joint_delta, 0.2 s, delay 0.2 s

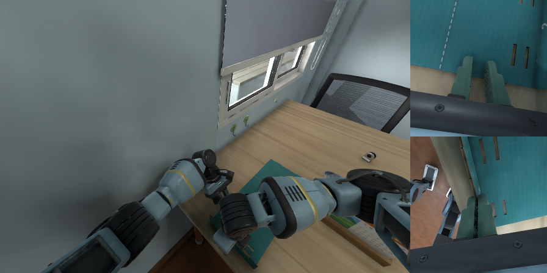R joints 86 29 -96 125 58 -92 57, 319 -92 63, 6 -6 -100, 64 -76 8, 2. L joints 69 -13 -43 39 63 -94 -103, 445 -106 18, -49 -42 -76, -65 76 -1, 18. Torso joints 446. Head -3 41. Camera 172 -3 618, 75 -4 -66, -5 -100 0

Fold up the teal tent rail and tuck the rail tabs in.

R480587555471598617370498 L497496495481491518490499 T499 E501500
